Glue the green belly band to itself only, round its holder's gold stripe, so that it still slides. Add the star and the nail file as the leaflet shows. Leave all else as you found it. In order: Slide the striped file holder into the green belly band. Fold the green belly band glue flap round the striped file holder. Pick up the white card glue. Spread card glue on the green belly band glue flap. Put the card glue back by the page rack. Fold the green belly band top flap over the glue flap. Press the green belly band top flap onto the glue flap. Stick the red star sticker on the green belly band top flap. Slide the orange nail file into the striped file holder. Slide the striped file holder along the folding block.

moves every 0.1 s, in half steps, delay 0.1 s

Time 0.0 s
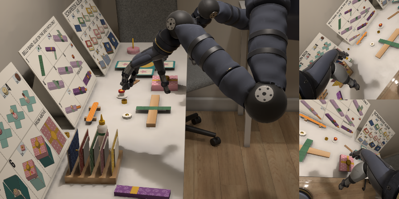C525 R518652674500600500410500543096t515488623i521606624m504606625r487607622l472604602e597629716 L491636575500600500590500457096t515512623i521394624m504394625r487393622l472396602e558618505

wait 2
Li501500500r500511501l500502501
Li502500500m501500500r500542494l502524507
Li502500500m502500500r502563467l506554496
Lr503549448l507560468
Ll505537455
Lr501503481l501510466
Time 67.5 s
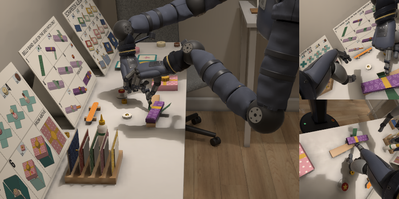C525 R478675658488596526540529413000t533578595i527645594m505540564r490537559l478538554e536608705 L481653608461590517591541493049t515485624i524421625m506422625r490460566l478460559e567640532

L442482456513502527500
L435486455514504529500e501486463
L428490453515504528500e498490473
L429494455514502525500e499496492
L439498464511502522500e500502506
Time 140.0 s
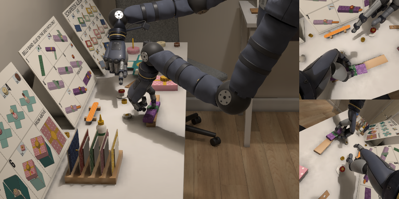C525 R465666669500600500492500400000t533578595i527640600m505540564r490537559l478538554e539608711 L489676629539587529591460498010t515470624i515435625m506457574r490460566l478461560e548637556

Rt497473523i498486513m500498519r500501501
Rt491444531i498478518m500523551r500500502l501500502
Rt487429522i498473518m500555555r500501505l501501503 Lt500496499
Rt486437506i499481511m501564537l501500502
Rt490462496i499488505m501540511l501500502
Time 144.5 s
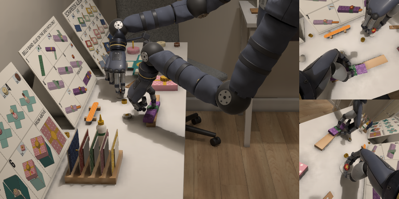C525 R465676669500600500492500400025t515527625i523567625m506567625r490541566l479539559e538610707 L489676629539587529591460498010t516471624i515435625m506457574r490460566l478461560e548637556

Rt500505500i500495500m500495500
Rt500505500i500499500m500498500 Lt498496500
Rt500502500m500501500
Rt500504499i500496499m500498499
Rt500508497i499493498m500495498r500500497l500500498 Lt498497499
Rm500494498
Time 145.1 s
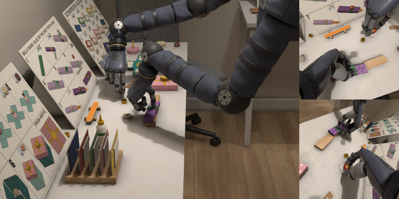C525 R465676669500600500492500400018t515531625i524564626m506565625r490541566l479539559e538610707 L489676629539587529591460498010t515471625i515435625m506457574r490460566l478461560e548637556

Rt500508497m500494498r500500497l501500497
Rt501508498r500500497
Rl501500498
Rr500500497l500500498
hold
Rr500500497l500500498
L502506499t497497500
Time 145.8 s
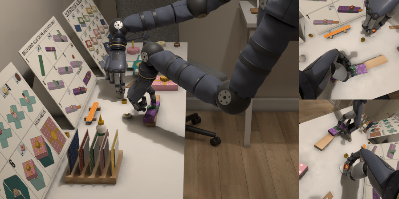C525 R465676669500600500492500400016t515532624i523564625m506563625r491540559l479539554e538610707 L489676629539587529591460498010t515471624i515435625m506457574r490460566l478461560e548637556

Rr499501498l500501498 L502504499t497498500
L502502499
L502500499
Rr500501499l500501499 L501498497
L499496498
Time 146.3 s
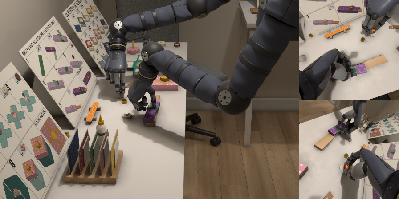C525 R465676669500600500492500400016t515532624i523564625m506563625r490541557l478541552e538610707 L490675629539588528592460498009t513470624i515435625m506457574r490460566l478461560e548637556

L498494501e490494491
Rr500501499l500501499 L498494501t502502500e487492488
hold
hold
hold
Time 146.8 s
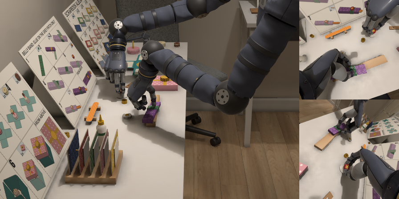C525 R465676669500600500492500400016t515532624i523564625m506563625r490542556l478542551e538610707 L490674629539588528592460498010t515471624i515435625m506457574r490460566l478461560e547636554

L500494500t500504500i500497500
L499490498t500512500i500488500
R501498502 L498482494t500513500i500487500e490494491
L498480490501502502500e486492480
R500496500t500506499m500497499 L497484482504508509500e492494458
R499496498t500504499i500498500m500499500r500500501l501499501 L499490470509514518500e509500441
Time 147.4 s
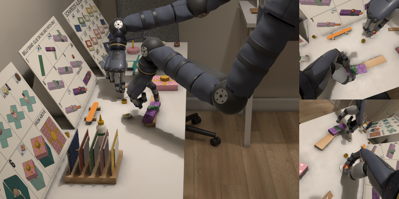C525 R465675670500600500492500400010t516535623i523560624m506560624r490542556l478542551e539610708 L489671627538588528592461496030t514484624i515422625m506457574r490460566l478461560e545635550

Rt500505499i500498500r500501500 L502496461513516523500e525504432
R501496497i500497500m500498500 L503498454513518523500
Rt501506498m500497499l500501500 L503498454513518523500
Ri500496499 L502502456513516523500
Rt501507498 L499516460514506520500
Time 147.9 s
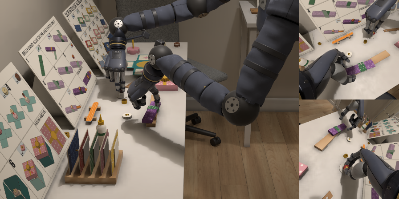C525 R465674669500600500492500400009t515536624i523560625m507560624r490543556l478542551e539610708 L489670616524591533596483478031t514485624i515421625m506457574r490460566l478461560e553635531

R500500500 L497528465514498518500
L500532478509496512500
L502528493
L500520500501498502500
L501514502
